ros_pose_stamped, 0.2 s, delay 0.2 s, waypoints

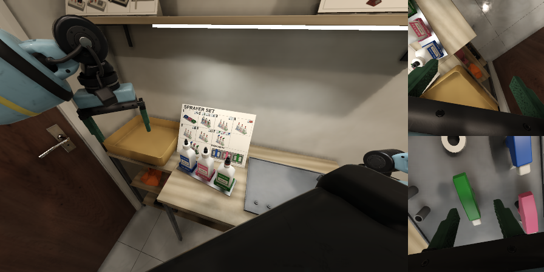R 152 -654 100, 0 1 -100, -70 71 1, 53. L 467 61 404, 0 0 -100, 0 100 0, 110. Base. Camera 110 -32 639, 71 -29 -65, -37 -93 0
right_pose: {position: {x: 0.1523, y: -0.6542, z: 0.1001}, orientation: {x: -0.380, y: 0.925, z: 0.004, w: 0.000}}
right_gripper: {position: 0.0532}
left_pose: {position: {x: 0.4671, y: 0.0611, z: 0.4040}, orientation: {x: -0.001, y: 1.000, z: -0.002, w: 0.000}}
left_gripper: {position: 0.1100}
base: {forward: 0.0000, left: 0.0000, turn_left: 0.000}

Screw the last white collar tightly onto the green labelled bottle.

right_pose: {position: {x: 0.0971, y: -0.7235, z: 0.0703}, orientation: {x: -0.507, y: 0.862, z: -0.002, w: -0.001}}
left_pose: {position: {x: 0.4673, y: 0.0605, z: 0.4050}, orientation: {x: 0.000, y: 1.000, z: 0.000, w: 0.000}}
base: {forward: -0.0002, left: -0.0001, turn_left: 0.000}
